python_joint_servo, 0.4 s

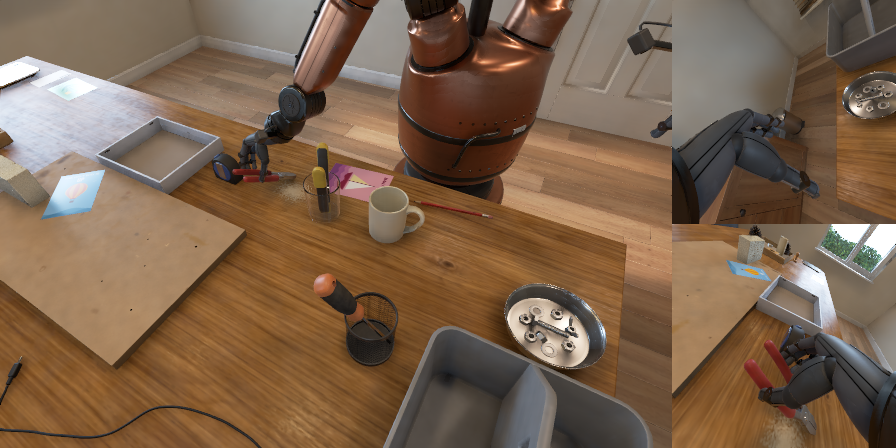R joints 20 49 -53 111 93 -13 12, 201 -638 842, 23 -31 -92, -83 -55 -2, 48, tips 13 10 105, 17 70 105, 3 69 105, -11 65 102. L joints -45 50 -32 85 -20 24 39, 594 -27 1032, 0 0 -100, -100 0 0, 81, tips 13 10 103, 18 -89 104, 3 -89 105, -11 -90 102. Torso joints 130. Camera 881 -596 1359, -67 14 -73, 25 97 -5
right.servo_j([0.346, 0.856, -0.931, 1.929, 1.632, -0.226, 0.203])
right.gripper.move(0.048)
right.move_thumb(0.013, 0.010, 0.105)
right.move_index(0.017, 0.070, 0.105)
right.move_middle(0.003, 0.069, 0.105)
right.move_ring(-0.011, 0.065, 0.102)
left.servo_j([-0.787, 0.875, -0.559, 1.487, -0.355, 0.419, 0.682])
left.gripper.move(0.081)
left.move_thumb(0.013, 0.010, 0.103)
left.move_index(0.018, -0.089, 0.104)
left.move_middle(0.003, -0.089, 0.105)
left.move_ring(-0.011, -0.090, 0.102)
torso.move(0.130)

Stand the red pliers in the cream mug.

right.servo_j([0.369, 0.754, -0.832, 2.109, 1.033, -0.472, 0.922])
right.gripper.move(0.033)
right.move_thumb(0.013, 0.042, 0.097)
right.move_index(0.017, 0.051, 0.102)
right.move_middle(0.003, 0.059, 0.103)
right.move_ring(-0.010, 0.062, 0.102)
left.servo_j([-0.784, 0.875, -0.558, 1.487, -0.355, 0.418, 0.681])
